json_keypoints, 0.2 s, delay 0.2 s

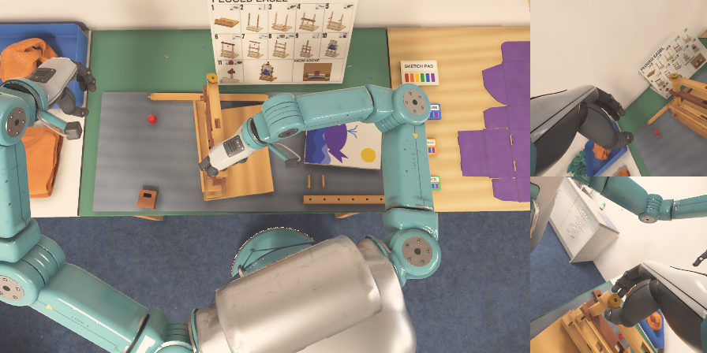R 383 33 332, 6 20 -98, -1 98 20, 31, tips 15 23 124, 24 70 125, 6 70 125. L 560 223 508, 0 0 -100, -91 42 0, 33, tips 15 -23 125, 24 -70 125, 7 -71 126. Base. Camera 188 13 1154, 16 -7 -98, -38 -93 0
{"right": {"points": [375.8, 8.9, 449.4, 383.2, 7.5, 326.9, 382.6, 57.9, 337.1], "thumb": [14.6, 23.5, 123.9], "index": [23.8, 69.9, 125.2], "middle": [6.2, 70.0, 125.3]}, "left": {"points": [560.4, 222.8, 628.1, 536.6, 234.3, 508.1, 584.3, 211.9, 508.1], "thumb": [15.5, -22.9, 124.6], "index": [23.8, -70.1, 125.2], "middle": [6.8, -71.0, 125.7]}, "base": [0.0, 0.0, 0.000]}

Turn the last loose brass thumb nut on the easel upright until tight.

{"right": {"points": [376.5, 9.3, 449.4, 401.3, 15.6, 329.4, 365.5, 51.4, 334.7], "thumb": [15.4, 23.8, 124.0], "index": [23.8, 70.3, 125.2], "middle": [6.3, 69.9, 125.4]}, "left": {"points": [560.4, 223.1, 628.1, 536.4, 234.6, 508.1, 584.5, 212.1, 508.1], "thumb": [15.6, -23.4, 124.7], "index": [23.8, -70.8, 125.1], "middle": [6.8, -70.9, 125.7]}, "base": [-0.1, -0.1, 0.000]}
